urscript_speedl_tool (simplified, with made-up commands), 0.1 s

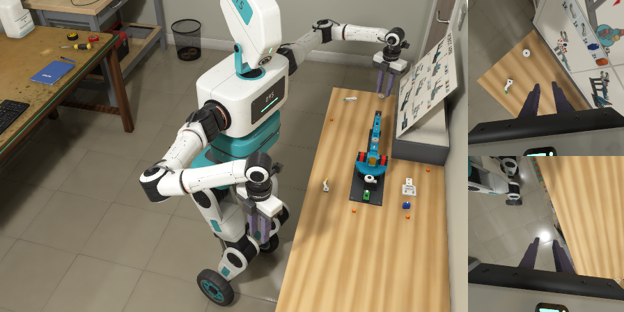R 31 1046 834, 0 100 0, 68 0 -74, 35. L 596 1151 1668, 0 100 0, 69 0 -72, 32. Base. Camera 2110, -3 67 74, 100 4 0

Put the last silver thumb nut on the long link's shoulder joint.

right: speedl(in_tool([0.000, 0.000, 0.000, 0.00, 0.00, 0.00]), a=5)
right: rq_move(185)
left: speedl(in_tool([0.101, -0.029, 0.037, 0.06, -0.02, -1.63]), a=5)
left: rq_move(192)
set_base([0.000, 0.000, 0.00])
